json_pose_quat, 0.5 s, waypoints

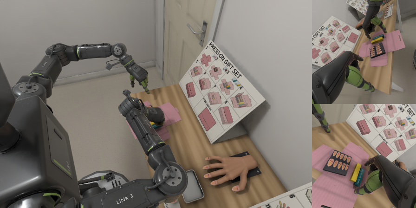R 454 79 842, 0 0 -100, 100 -2 0, 56, tips 15 -2 125, 15 95 126, 6 44 74, -10 40 66, -21 39 59. L 475 294 872, 5 -8 -100, -48 87 -10, 63, tips 15 6 125, 15 -100 126, 6 -44 74, -10 -40 66, -22 -39 59. Base. Camera 265 -346 1548, 27 58 -77, 90 -44 -2
{"right": {"position": [0.454, 0.079, 0.842], "rotation": [0.002, -0.715, -0.699, 0.001], "gripper": 0.056, "thumb": [0.015, -0.002, 0.125], "index": [0.015, 0.095, 0.126], "middle": [0.006, 0.044, 0.074], "ring": [-0.010, 0.040, 0.066], "little": [-0.021, 0.039, 0.059]}, "left": {"position": [0.475, 0.294, 0.872], "rotation": [0.013, -0.248, 0.967, -0.047], "gripper": 0.063, "thumb": [0.015, 0.006, 0.125], "index": [0.015, -0.100, 0.126], "middle": [0.006, -0.044, 0.074], "ring": [-0.010, -0.040, 0.066], "little": [-0.022, -0.039, 0.059]}, "base": [0.000, 0.000, 0.000]}

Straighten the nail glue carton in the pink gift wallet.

{"right": {"position": [0.454, 0.080, 0.819], "rotation": [-0.004, -0.715, -0.699, 0.003], "gripper": 0.042, "thumb": [0.015, 0.005, 0.125], "index": [0.015, 0.089, 0.126], "middle": [0.006, 0.044, 0.073], "ring": [-0.010, 0.040, 0.064], "little": [-0.021, 0.039, 0.058]}, "left": {"position": [0.476, 0.293, 0.872], "gripper": 0.062, "thumb": [0.016, 0.006, 0.125], "index": [0.015, -0.099, 0.126], "ring": [-0.010, -0.040, 0.065], "little": [-0.021, -0.039, 0.060]}, "base": [0.001, 0.000, 0.000]}
